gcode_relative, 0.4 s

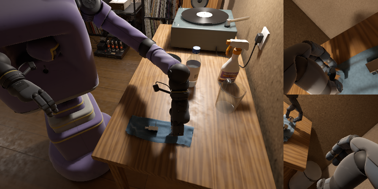R 417 -19 171, 30 15 -94, 85 40 34, 41, tips 17 12 106, 26 68 106, 7 68 106. L 616 351 43, 1 -2 -100, -91 42 -1, 27, tips 17 -18 106, 26 -61 107, 7 -61 107. Camera 883 89 566, -65 33 -69, 48 87 -4

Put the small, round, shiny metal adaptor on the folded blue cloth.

T1 G91 G1 X0.0 Y0.1 Z0.0 A0.0 B0.0 C0.0 S40.8
T2 G91 G1 X-0.8 Y0.6 Z-2.9 A0.0 B0.0 C0.0 S11.9
